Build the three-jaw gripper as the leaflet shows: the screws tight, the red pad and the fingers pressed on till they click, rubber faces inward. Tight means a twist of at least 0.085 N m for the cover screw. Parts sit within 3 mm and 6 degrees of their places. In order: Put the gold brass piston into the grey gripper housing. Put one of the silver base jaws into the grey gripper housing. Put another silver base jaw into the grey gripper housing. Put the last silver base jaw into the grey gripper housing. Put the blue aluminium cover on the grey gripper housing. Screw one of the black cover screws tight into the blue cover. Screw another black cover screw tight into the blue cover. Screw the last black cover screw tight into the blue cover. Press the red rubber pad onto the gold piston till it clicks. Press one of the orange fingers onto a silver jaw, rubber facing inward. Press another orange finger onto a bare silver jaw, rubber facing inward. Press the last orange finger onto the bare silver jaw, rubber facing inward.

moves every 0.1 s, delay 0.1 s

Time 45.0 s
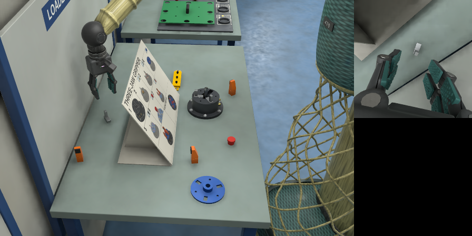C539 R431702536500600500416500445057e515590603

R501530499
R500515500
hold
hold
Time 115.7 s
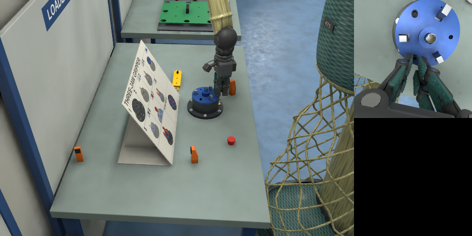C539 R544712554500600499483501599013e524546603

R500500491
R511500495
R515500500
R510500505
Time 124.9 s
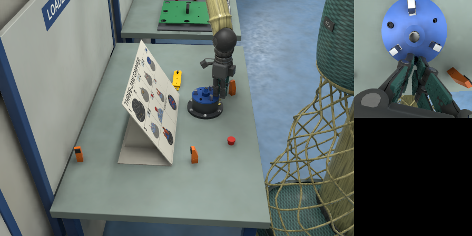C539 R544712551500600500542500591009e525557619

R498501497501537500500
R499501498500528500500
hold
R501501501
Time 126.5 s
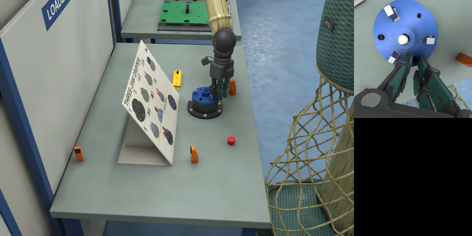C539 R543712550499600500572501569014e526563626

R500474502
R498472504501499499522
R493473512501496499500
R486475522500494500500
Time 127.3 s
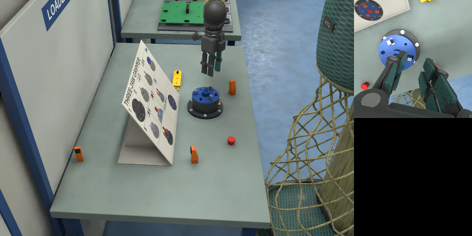C539 R533692567499600499561501580036e542542641

R473494545501487500500
R473498546501487500500
R473504546501488500500
R473509545501488500500
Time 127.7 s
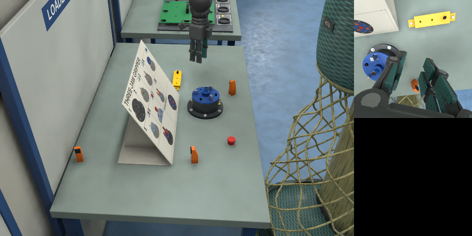C539 R521690587500600499544501590036e554539655

R473515544501488500500
R475520541501488500500
R479527535501490500500
R484534529501492501500
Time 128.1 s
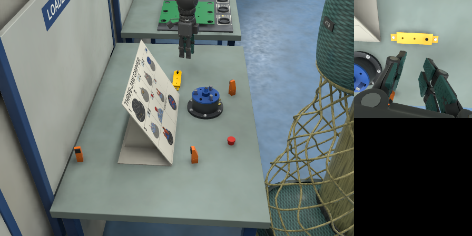C539 R509697606500600500527500596036e559546665

R489538520500494501500
R493540512500496501500
R496536505
R499529500
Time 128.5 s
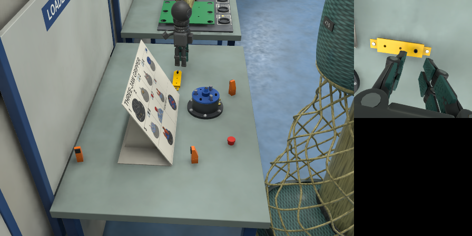C539 R505714614500600500519500598036e554558666

R501517499
R501506500
hold
hold
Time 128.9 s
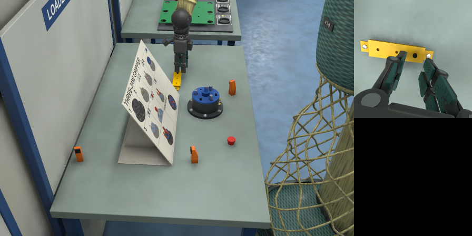C539 R504721614500600500520500598036e550563664

hold
hold
R500499499
R500499498
hold
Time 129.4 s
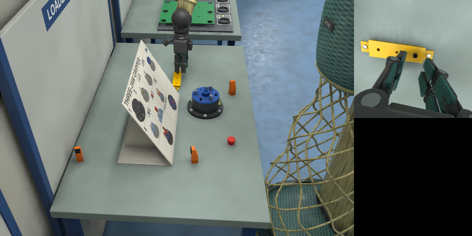C539 R504721614500600500519500598036e550563664

hold
hold
R500506500500500500484
R499512500
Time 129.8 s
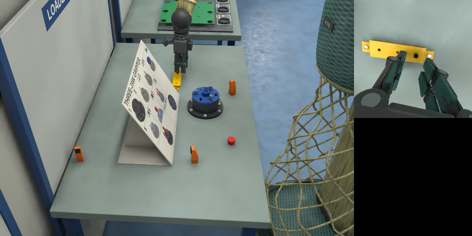C539 R504720614500600500519500598036e549563663

R499513500
R500511500
R500505500
hold
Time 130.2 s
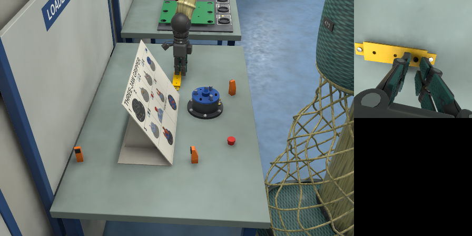C539 R504726614500600500519500598020e547566662

hold
R501500499500500499480
hold
hold
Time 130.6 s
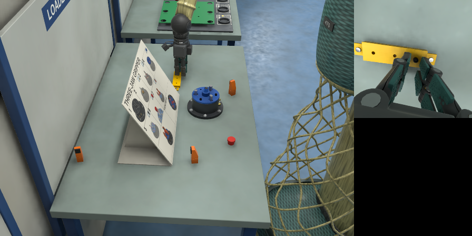C539 R504726614500600500519500598020e547567662

hold
hold
hold
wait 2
R500488499
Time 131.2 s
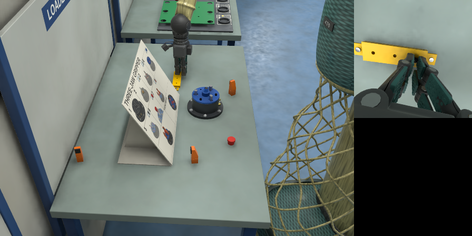C539 R504726614501600500519500598009e547567662

R500478498501497501500
R502479494501489500500
R504485489500481500500
R505491485500474500500
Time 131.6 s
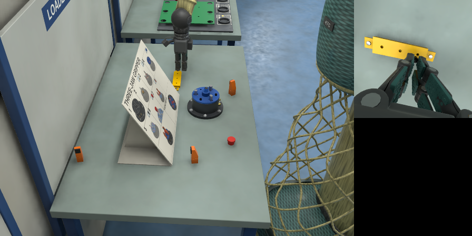C539 R505719612500600500508500600009e549562663

R506494483500470499500
R506495482500468499500
R506494481500468500500
R506494481500468500500
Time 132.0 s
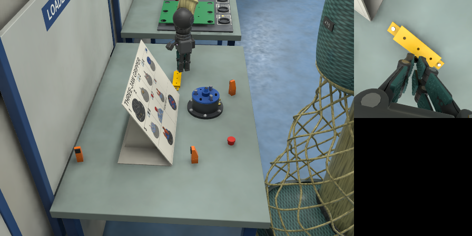C539 R507716605500600500463500593009e548559660

R506495481499468500500
R506495482499468500500
R507495482500468500500
R506494482500468500500
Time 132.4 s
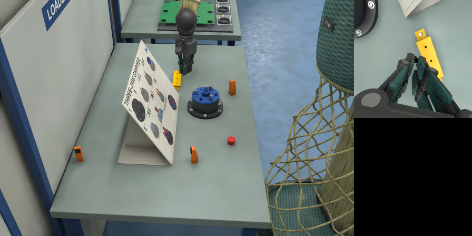C539 R510714597500600500423500564009e545557656

R506494482500468500500
R507494482500468500500
R506495482500468500500
R505495482500468499500
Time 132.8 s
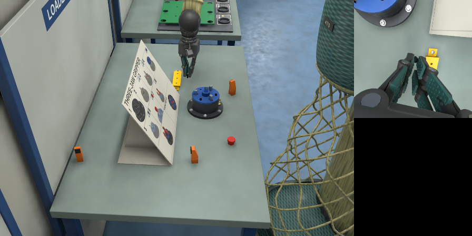C539 R513712590499600500402499520009e542554650

R506494481500468499500
R506494481499468500500
R506494482499467500500
R507495482500468500500
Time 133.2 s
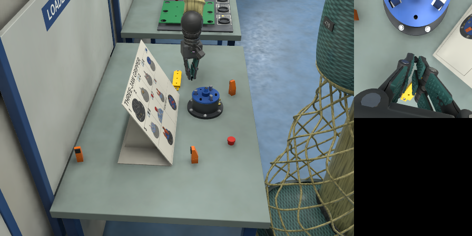C539 R515709582500600500405500470009e539551643

R507495482500468500500
R506495482500468500500
R506494482500468500500
R506495482500468500500
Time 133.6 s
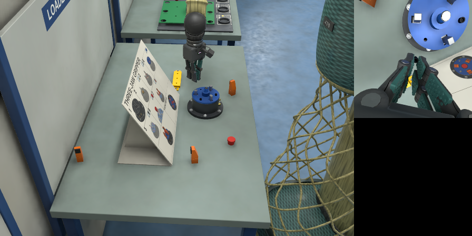C539 R518707574500600500431500428009e536547636

R506495482500469500500
R506495483500470500500
R505497484500473500500
R504504489500480499500
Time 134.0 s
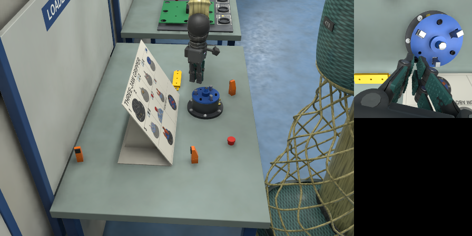C539 R521705566500600500471500404009e533544627

R503511493500488499500
R501509497499494500500
hold
hold
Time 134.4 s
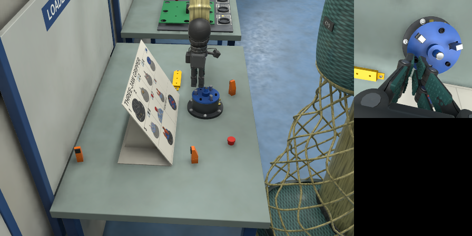C539 R522708564500600500487500401009e530546622

hold
R500500499
R499502499501500500500
R498504499
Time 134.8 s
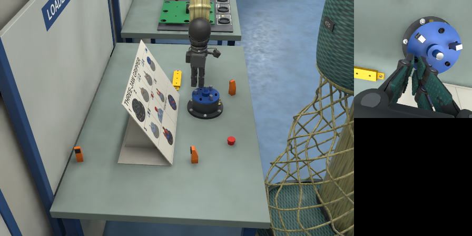C539 R522708564500600500487500401009e530546622

R499504498
R500503499
R501503500
R501503500
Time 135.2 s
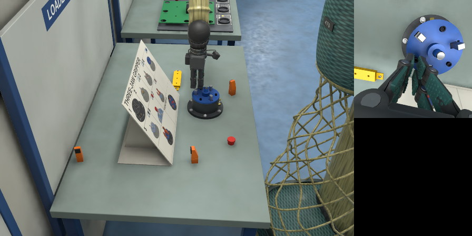C539 R521710563500600500487500401009e529547621

R500504500
R500504499
R500503499
R500502500
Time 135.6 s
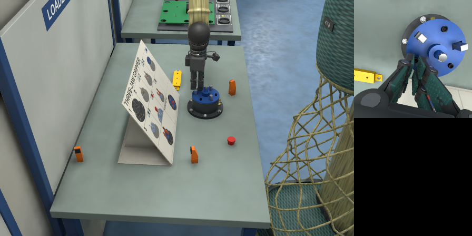C539 R521712563500600500487500401009e528548620

hold
hold
R501500502500521500500e502507512
R502501504500542500500
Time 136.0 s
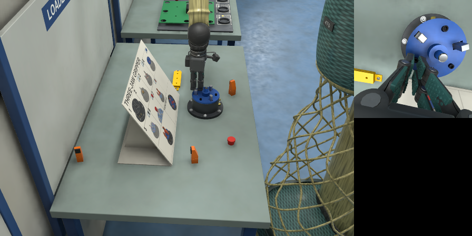C539 R521712563500600500483500401009e528549620

R504501505500549500500e506515527
R504501504500546500500e506515524
R503501502500528500500e504509515
R501501499500510500500
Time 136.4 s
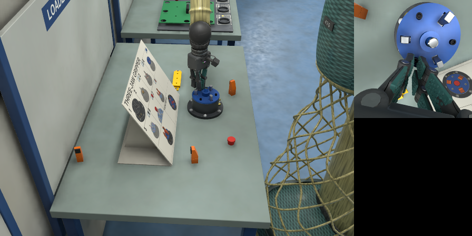C539 R522712566500600500425500434009e531554631

hold
hold
R495500500500500500514
R492500500500500500503
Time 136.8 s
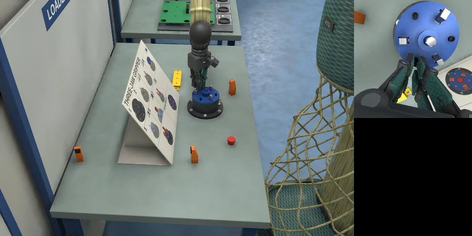C539 R522712566500600500423500436009e531555632

R496500495
R505499490
R509499493
R509499501
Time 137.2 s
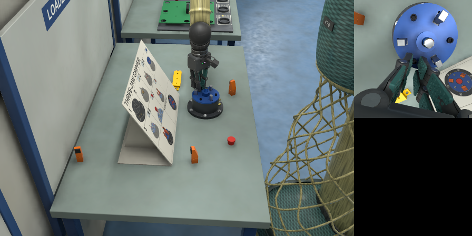C539 R523712565501600501423501436013e530555631

R502500509
R494500513
R491500508
R491500498
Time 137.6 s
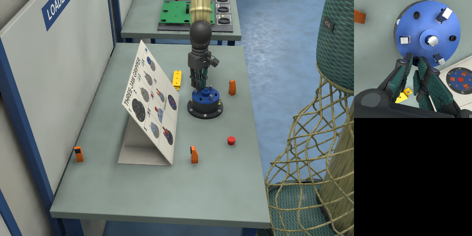C539 R522712567500600500423500436013e531555633

R499499489
R507499485
R510499492
R509499502
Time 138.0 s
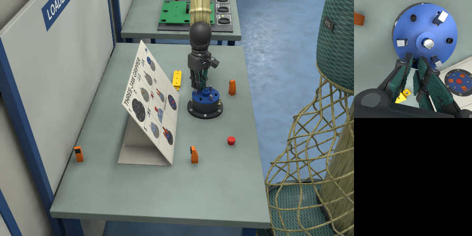C539 R523712564500600501423501436013e530555630

R501500510
R494500513
R491499507
R492500498
